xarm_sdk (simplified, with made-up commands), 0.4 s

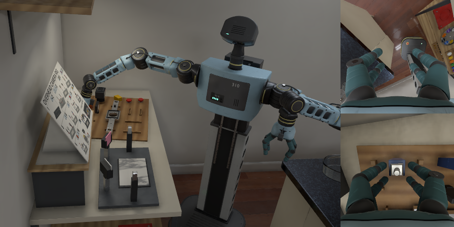R 264 -776 74, 13 -24 -96, -87 -50 0, 42, tips 19 -29 131, 19 30 131, -19 29 131, -19 -29 131. L 361 299 300, 0 0 -100, 0 -100 0, 60, tips 19 38 131, 19 -38 131, -19 -37 131, -19 38 131. Base. Camera 1510 353 978, -81 -37 -46, -46 89 9
right.set_servo_cartesian([264.1, -776.2, 74.2, 179.8, -16.0, -60.2])
right.set_gripper_position(323)
right.move_thumb(18.6, -29.0, 131.1)
right.move_index(18.6, 29.6, 131.0)
right.move_middle(-18.6, 28.6, 131.0)
right.move_ring(-18.6, -28.9, 131.4)
left.set_servo_cartesian([360.7, 299.3, 300.0, 179.9, 0.0, 0.0])
left.set_gripper_position(458)
left.move_thumb(18.6, 38.4, 130.8)
left.move_index(18.6, -38.0, 131.0)
left.move_middle(-18.6, -37.4, 131.2)
left.move_ring(-18.6, 37.6, 131.0)
base.move(0.0, 0.0, 0.0)

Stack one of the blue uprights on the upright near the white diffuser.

right.set_servo_cartesian([264.1, -776.1, 74.4, 179.8, -16.1, -60.2])
right.set_gripper_position(231)
right.move_thumb(18.6, -21.9, 131.1)
right.move_index(18.6, 22.8, 131.1)
right.move_middle(-18.6, 21.9, 131.0)
right.move_ring(-18.6, -21.2, 131.4)
left.set_servo_cartesian([360.9, 299.4, 299.9, 179.9, 0.0, 0.0])
left.set_gripper_position(459)
left.move_thumb(18.6, 38.7, 130.8)
left.move_index(18.6, -37.3, 130.5)
left.move_middle(-18.6, -37.7, 131.2)
left.move_ring(-18.6, 38.0, 131.0)
